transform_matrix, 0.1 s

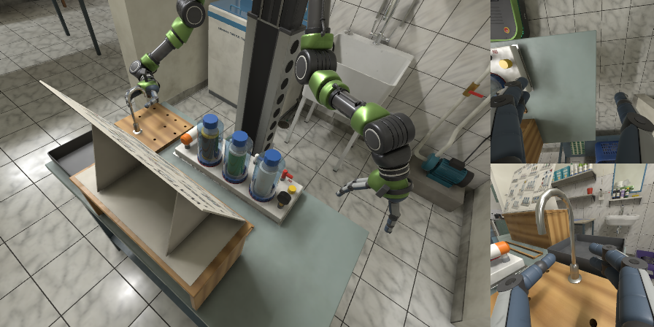R 520 -151 115, 80 61 -1, 61 -80 3, 50, tips 0 -34 146, 12 33 147, -12 33 147. L 375 724 208, 0 -1 -100, 11 99 -1, 126, tips 0 75 145, 12 -73 147, -12 -73 147. Base. Camera 888 656 750, -54 -36 -76, -66 74 12
right matrix: -0.013 0.605 0.796 0.520 0.033 -0.795 0.606 -0.151 0.999 0.034 -0.009 0.115; gripper: 0.050; thumb: 0.000 -0.034 0.146; index: 0.012 0.033 0.147; middle: -0.012 0.033 0.147
left matrix: -0.994 0.105 0.000 0.375 0.105 0.994 -0.006 0.724 -0.001 -0.006 -1.000 0.208; gripper: 0.126; thumb: 0.000 0.075 0.145; index: 0.012 -0.073 0.147; middle: -0.012 -0.073 0.147
base: 0.000 0.000 0.000

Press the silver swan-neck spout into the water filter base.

right matrix: 0.004 0.585 0.811 0.523 0.004 -0.811 0.585 -0.148 1.000 0.001 -0.006 0.115; index: 0.012 0.034 0.147; middle: -0.012 0.034 0.146
left matrix: -0.994 0.106 0.000 0.375 0.106 0.994 -0.006 0.724 -0.001 -0.006 -1.000 0.208; thumb: 0.000 0.074 0.145
